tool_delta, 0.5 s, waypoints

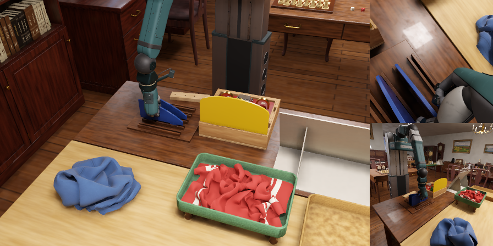R -146 901 1219, 12 80 59, -16 61 -78, 0, tips 15 23 124, 20 36 70, 6 37 70. Base. Camera 972, -3 62 78, 100 5 0

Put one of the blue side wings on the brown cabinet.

R499505509500500500500t501508500i500500500m500500500 B500500500
